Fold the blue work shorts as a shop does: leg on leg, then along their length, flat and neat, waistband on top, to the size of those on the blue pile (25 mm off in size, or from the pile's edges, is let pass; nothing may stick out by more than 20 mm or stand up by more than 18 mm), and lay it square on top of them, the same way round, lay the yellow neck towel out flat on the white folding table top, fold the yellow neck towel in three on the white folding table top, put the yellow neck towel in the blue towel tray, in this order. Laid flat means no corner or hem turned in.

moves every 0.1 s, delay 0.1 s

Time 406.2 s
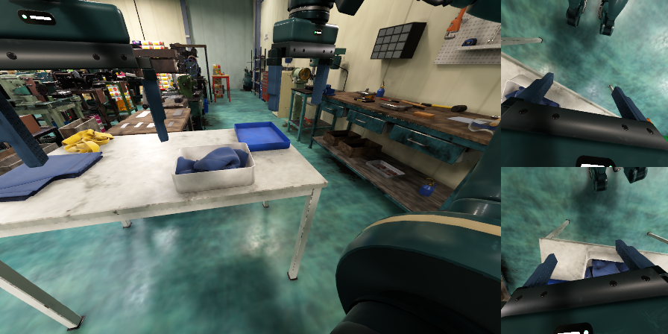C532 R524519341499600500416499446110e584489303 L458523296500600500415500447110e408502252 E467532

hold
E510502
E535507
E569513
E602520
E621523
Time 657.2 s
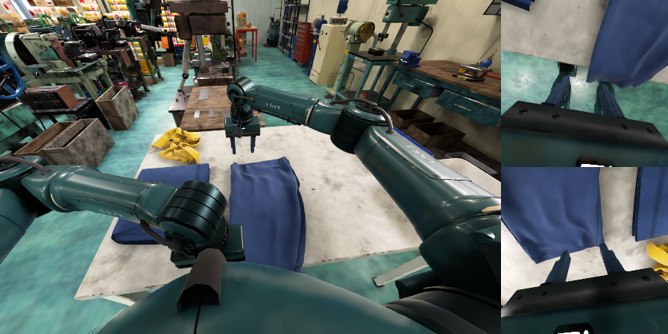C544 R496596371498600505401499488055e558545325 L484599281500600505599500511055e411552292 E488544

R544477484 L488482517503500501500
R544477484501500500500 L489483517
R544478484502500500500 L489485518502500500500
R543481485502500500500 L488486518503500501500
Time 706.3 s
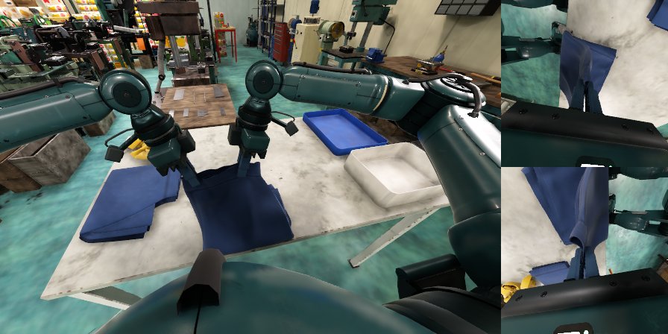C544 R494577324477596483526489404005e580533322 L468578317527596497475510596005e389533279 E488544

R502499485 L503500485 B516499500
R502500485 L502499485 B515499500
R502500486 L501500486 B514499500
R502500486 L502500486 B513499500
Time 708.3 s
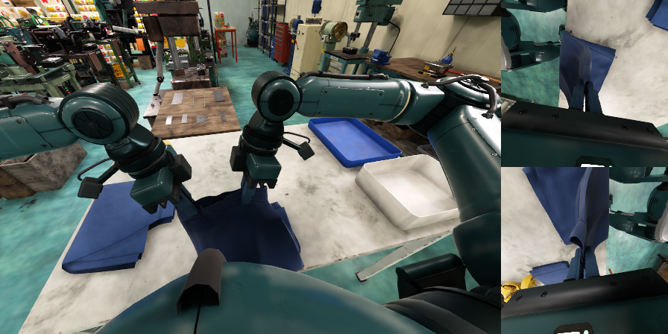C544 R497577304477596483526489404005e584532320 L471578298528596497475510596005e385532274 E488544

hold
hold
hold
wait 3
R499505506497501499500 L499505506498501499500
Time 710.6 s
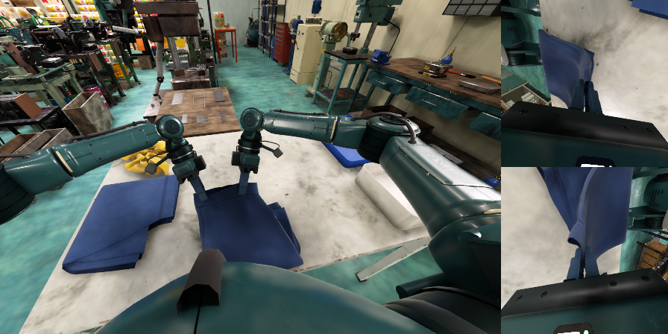C544 R493605330483585450517453413005e570550323 L466606325534585461484546587005e401550287 E488544

R498524509493501499500 L499524510492501499500
R498524509492501498500 L499525509492501499500
R498524508492501498500 L498524508493501499500
R498522506492501499500 L499522506493501499500
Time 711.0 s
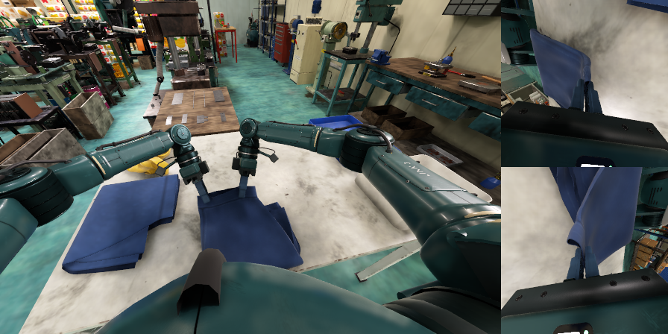C544 R493615334484579441515443419005e563557323 L466616329535580451486556582005e410557291 E488544

R498518504493501499500 L499518505493501499500
R499510502 L500510503
R500504501499500499500 L500504501498500500500
R500500500
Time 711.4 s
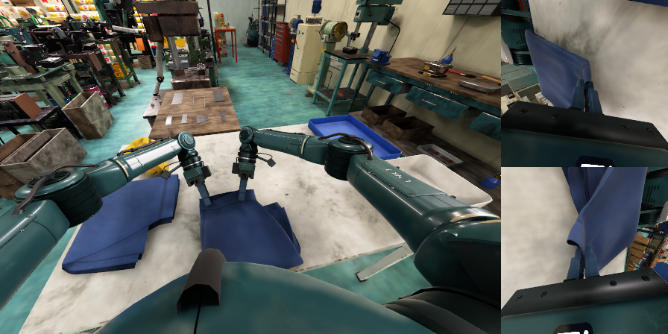C544 R492621335485575435513437424005e555562322 L465622330535575444488563577005e419561293 E488544

hold
hold
hold
R500500500500500500515 L500500500500500500514
R500500500500500500503 L500500500500500500504
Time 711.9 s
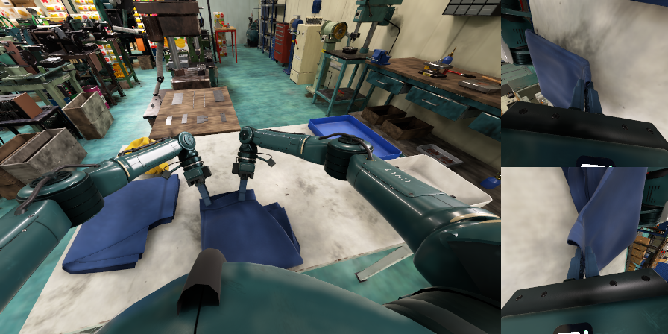C544 R492621335485575435513437424005e555562322 L465622331535575444488563577005e420562294 E488544

R500500500500500500507 L500500500500500500506
hold
R500500501 L501500500
hold
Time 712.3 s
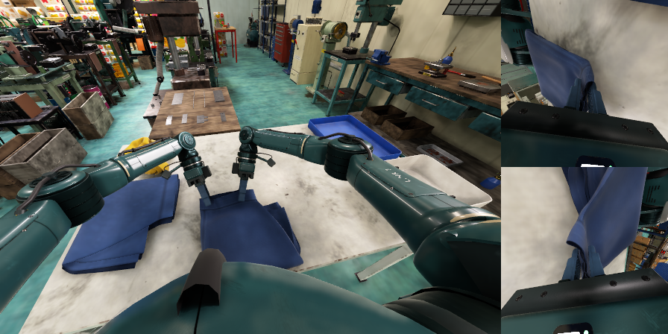C544 R492621335485575435513437424016e555562322 L465622331535575444488563577016e420562294 E488544

R500500500
hold
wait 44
R500500500500500500508 L500500500500500500508
hold
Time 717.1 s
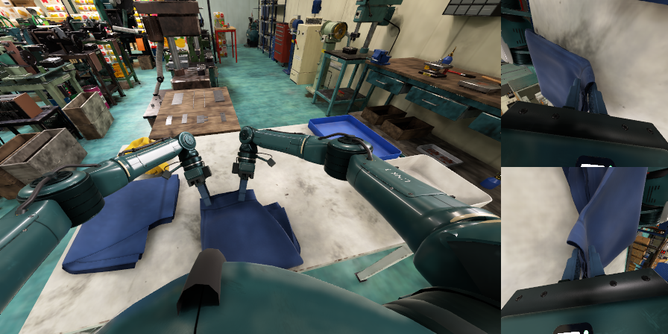C544 R492621335485575435513437424017e555562322 L466622331535575444488563577017e420562294 E488544

L500501501
hold
R500500501
R500499502 L499499502501500500500
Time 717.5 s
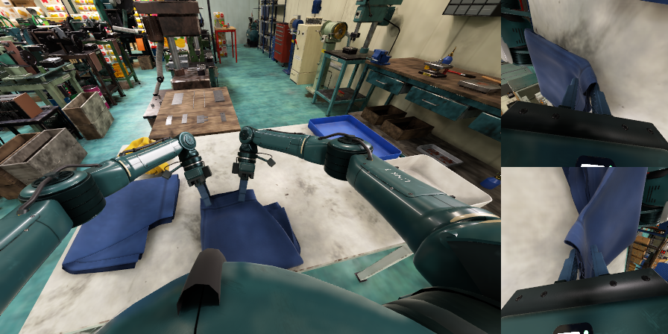C544 R492621335485575435513437424024e555562322 L465623331535575444488563577024e420562294 E488544

R499498505501500500504 L498498504502500500504
R498497508502500501500 L498497508
R498497511 L498497511501500500500
R498496512501500500500 L498496512501500501500
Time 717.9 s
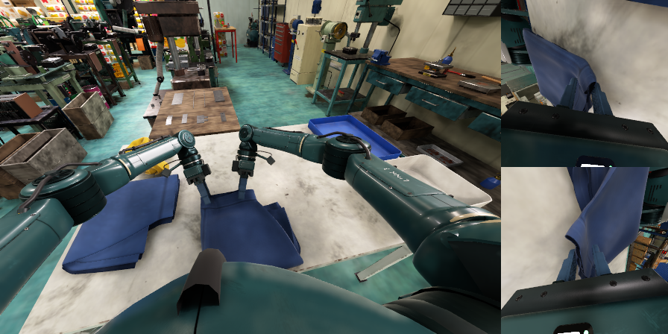C544 R492620338484576437514438423028e553561322 L465622333536576446488562578028e421561294 E488544

R498496512502500500503 L497496512502500501504
R497495512504500501500 L497495512504500501500
R497494512506500501500 L497493513506500501500
R497492512507500501500e503488503 L498491513507500501500
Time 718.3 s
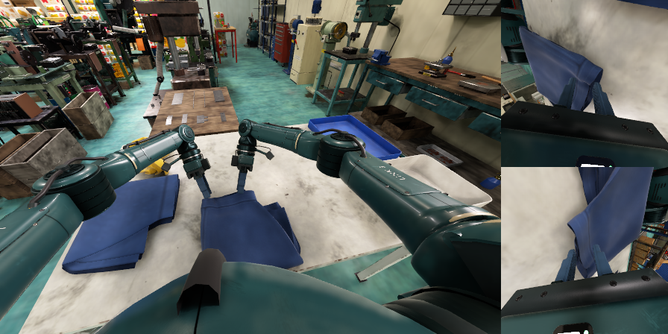C544 R491619343484578440514441420031e550560322 L464620338535579449487558580032e425559296 E488544

R498490510508500501503 L498490510508500501503e489488500
R500489506509500501500 L499489506509500502500
R501487501510500502500 L499486501510500502500
R503485498510500502500 L500486498510500501500
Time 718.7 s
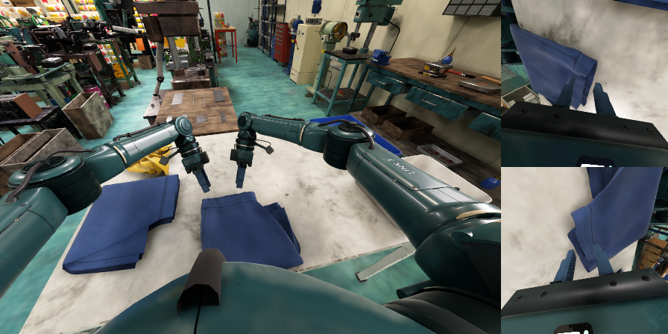C544 R490615346483584449515451414034e553555324 L463616342533585458486548587035e421555296 E488544

R504483499510500502504 L500484498510499501503
R504484499510499502500 L500484497510499501500
R503487499509499502500 L500486497510499502500
R502492499506500501500 L500492498506500501500
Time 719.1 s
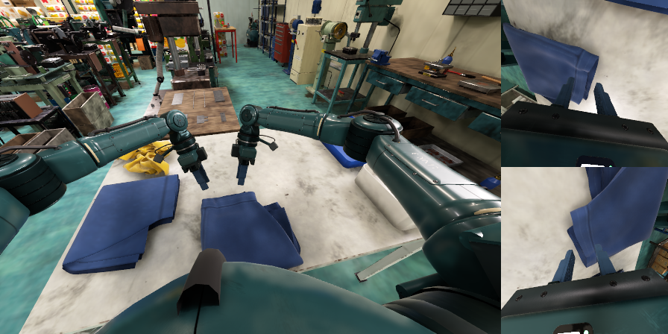C544 R492608346480591462517465408038e563550324 L463609341531591472484534593038e410551292 E488544

hold
hold
hold
hold
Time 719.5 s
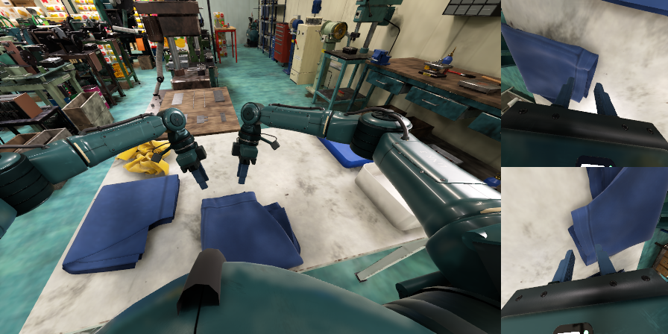C544 R492607345480592466517469407038e566548324 L463608341531592475484531594038e407549291 E488544

L500500500
R504502494502499499507 L502501494501500502507
R511503483505498497500 L505502481504500505500e487493494
R519504474508498496512 L507503470506500507513
R523503469509498495500e530491494 L508504464506500508500
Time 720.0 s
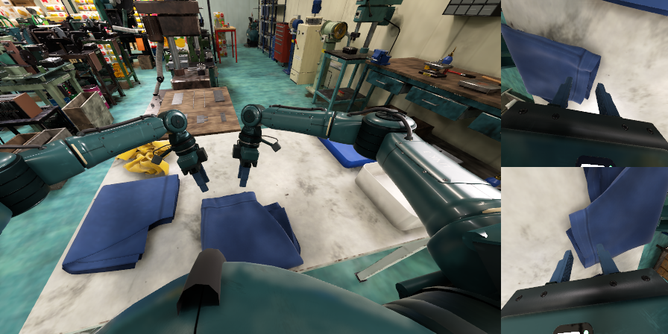C544 R494607342482593468518471406045e569548323 L464608337528593477483528594045e405548289 E488544

R524503468509497495507 L509505463506500508507
R525505467508497495500 L510506462506500508500
R524506468508498495507 L510506463506500507506
R523506470508498495500 L509505466506501507500
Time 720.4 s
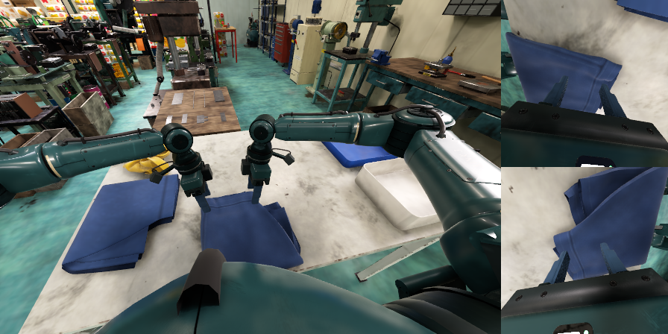C544 R502609331488597479519482404059e581545321 L467610324518597485481518596059e399545286 E488544

R520506471508498496500e516495493 L509507468506501506500e500494501
R519507471506498498500 L509508470505500504500
R518508472504499500500 L509509471504500502500
R518509473503500501500 L509510471503500501500
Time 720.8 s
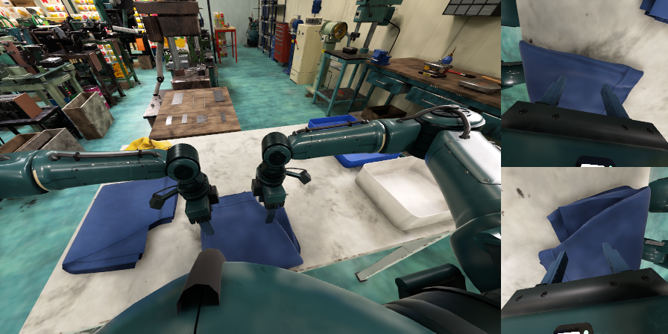C544 R512612317495600492521493403066e589544317 L472613309508600495480506598066e398543286 E488544

R515510477503500501500 L507511475503500501500
R511511483503500501500 L505511481503500501500
R506513489503500500500 L503512488503500500500
R502515493 L502514493
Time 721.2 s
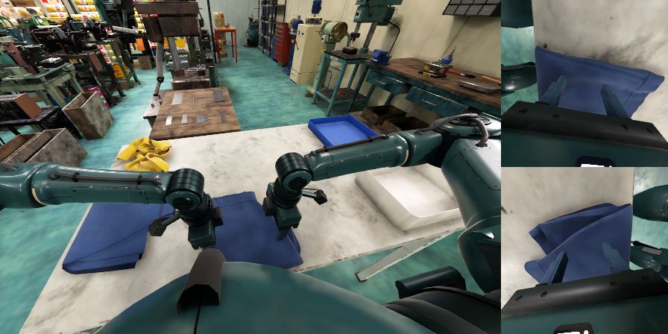C544 R518615308493600496521498402066e596546314 L474617299506600500480502598066e399546286 E488544

R500516497 L500516496
R500516498 L500516499
R500514499e498504501 L500514500
R500511500 L500511500
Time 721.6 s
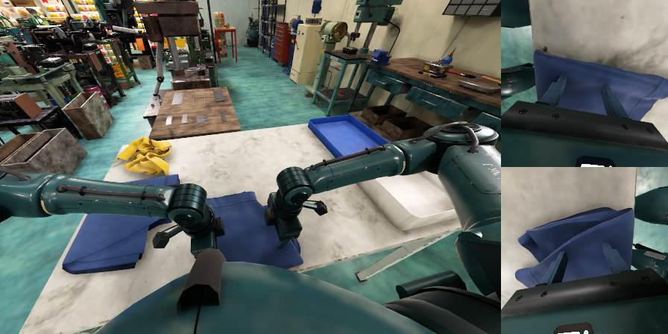C544 R519622305493600498521500402066e596550313 L475624297507600502479500598066e399550286 E488544

R500509501 L500508500
R500507500 L500506500
L500505500
R501503500
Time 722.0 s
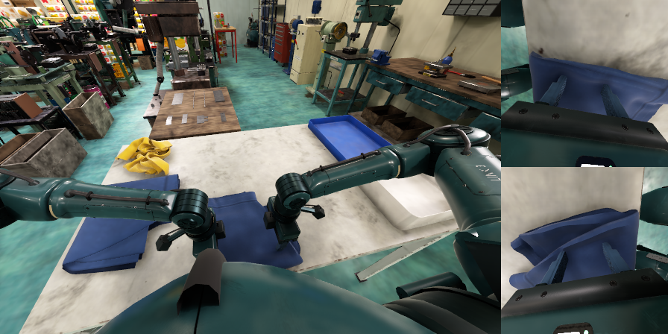C544 R519626305493600498521500402066e595551314 L475627297507600502480500598066e400552286 E488544

R501502499 L500503498
R501502497 L500503496
R502502494 L501503493e502499502
R503502489 L502503488
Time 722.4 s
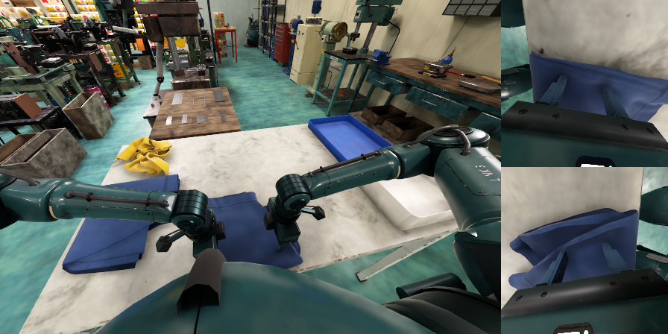C544 R519626305493600498521500402066e595551314 L475627296507600502479499598065e400552286 E488544

R503501486 L503503485
R503502484 L503503483
R504503483 L503503483
R505502482e501501499 L504503483
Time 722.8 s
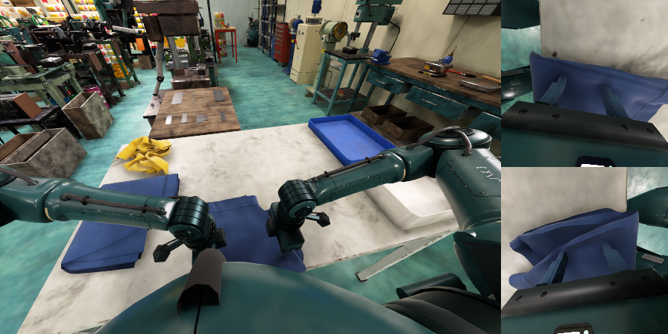C544 R520625299493600498521500402066e596551313 L476626291507600502479499598065e400551287 E488544

R505502483 L503503483
R503502486 L502503484
R502502490 L501503489
L501503494
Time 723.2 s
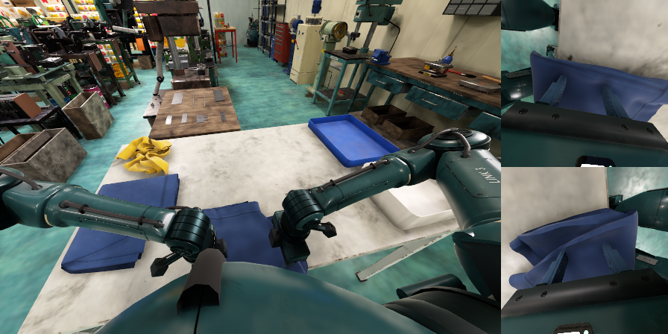C544 R522625293493600498521500402066e596552313 L478626285507600502480499598065e401552287 E488544

R501502498
hold
hold
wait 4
R500494500499500503500 L500495500500500497500
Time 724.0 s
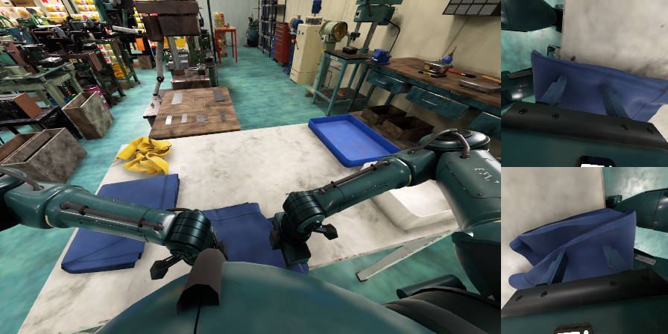C544 R522625293493600498521500402066e596552313 L478626284507600502479499598065e402553287 E488544

R499485500498500506500 L500487501500500495500
R498480502498500507500 L501481502501500493500
R497478505500500507500 L501478505503500493500
R494480514506500506500 L497480514507500497500
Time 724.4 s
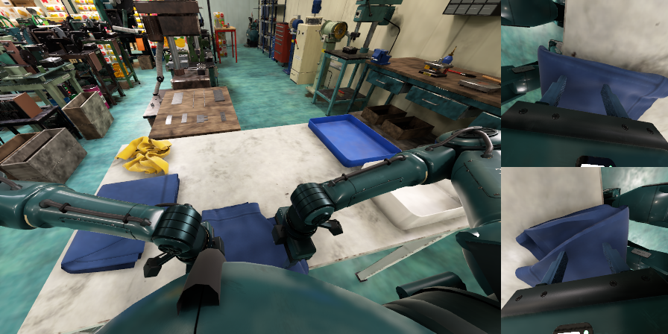C544 R521619293486599496521499402066e601550310 L478620285514599503480500598066e398550285 E488544

R491482524512500504500 L493483524512500501500
R487485536515500503500 L488485536515500503500
R483487545516500503500e491491508 L484486544516500503500
R484489546516500503500 L484487545516500504500
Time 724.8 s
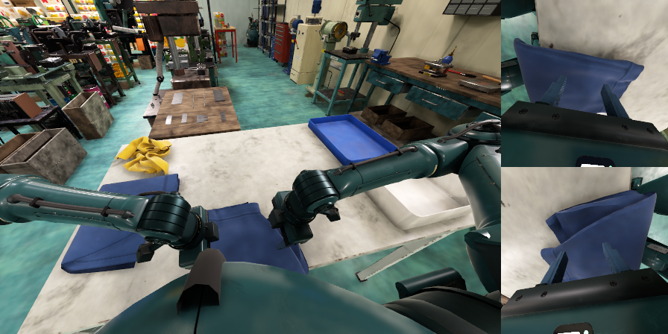C544 R517612305480597512521517404066e602546310 L474613296513597520480483596066e394545283 E488544

R486490541515500503500 L487489539515500503500
R492494525509500502500 L493494524510500502500
R497497510504500501500 L497498509
hold
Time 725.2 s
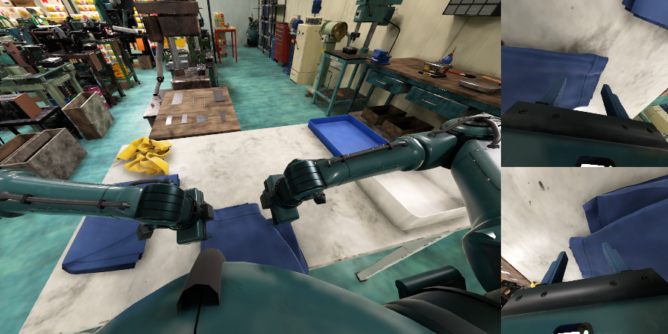C544 R512610318476593528520533408066e599545312 L470610309510593536481466592066e392542281 E488544

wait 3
R500500500
L500501499
hold
hold
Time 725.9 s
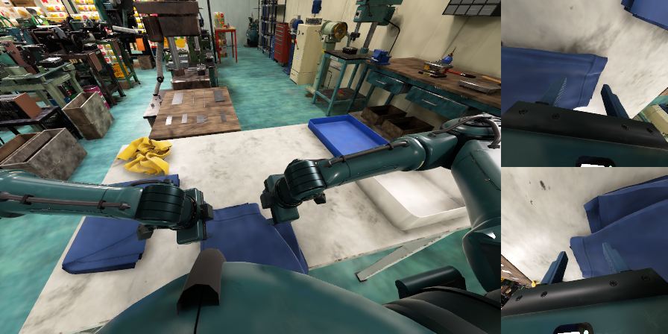C544 R512610318476593529520534408066e599545312 L470610309510593537481466592066e392543281 E488544

hold
B497499500
B489498500
B477496499
B464494499
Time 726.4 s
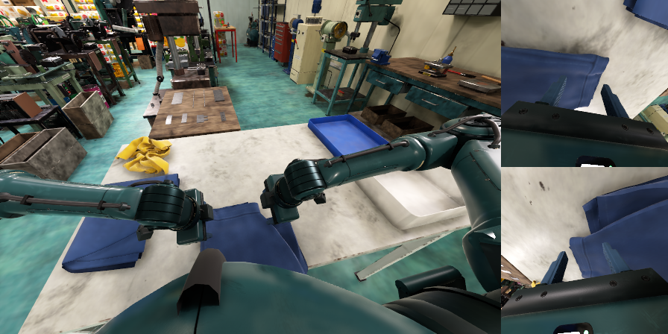C544 R513610318476593528520533408066e599545311 L470610309510593536481466592066e392543280 E488544

B452492499
B443491499
B438490498
B434489498
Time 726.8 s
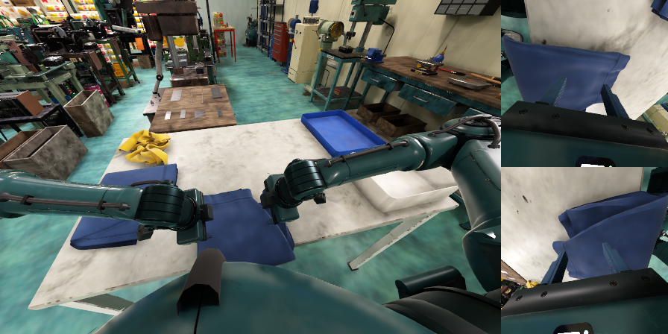C544 R512610318476593529520534408066e599545312 L470610309510593536481466592066e392543281 E488544

B434489498
B436489499
L500500500 B440490499
B448491499
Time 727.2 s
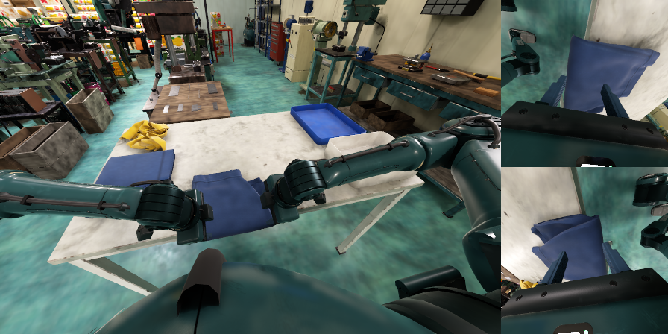C544 R512610318476593529520534408066e599545312 L470610309510593537481466592066e392543281 E488544

B456492498
B467494499
B480497499
hold
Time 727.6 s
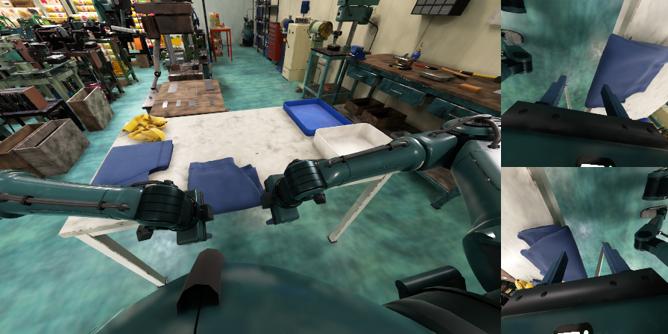C544 R512609319476593529520534408066e599545312 L470610309509593537481465592066e392543281 E488544

hold
hold
hold
hold
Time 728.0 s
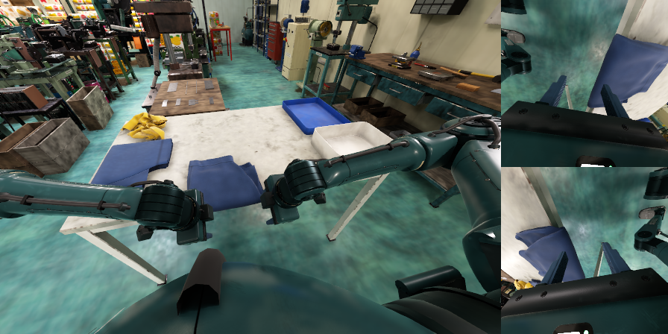C544 R512610318476593529520534408066e599545312 L470610309510593536481466592066e392543280 E488544

hold
R500501501501500500500 L500501501501500500500
R498502503507500502500 L498502503507500501500
R495504505512499503500 L495504505513500502504
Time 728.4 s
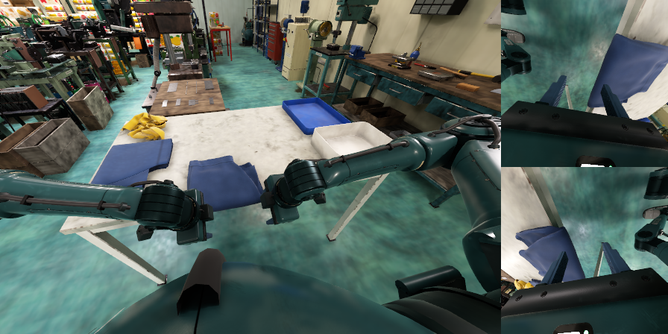C544 R512610318476593529520534408066e599545312 L470610309510593537481466592066e392543281 E488544

R494506505515499504500 L493505507516500503500
R493506506516499504500 L493505508516500503500
R493506507517499505500 L493505508517500503500
R493506508517499505505 L493505507517501503500
